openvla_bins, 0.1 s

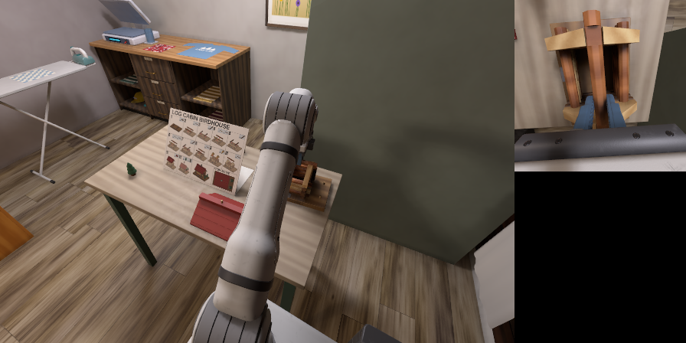R 178 -47 989, 3 69 72, 37 -67 64, 19. Base. Head -59 42. Camera 793, 0 -74 -67

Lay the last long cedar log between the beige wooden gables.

128 128 128 128 128 128 80 128 128 128 128 128
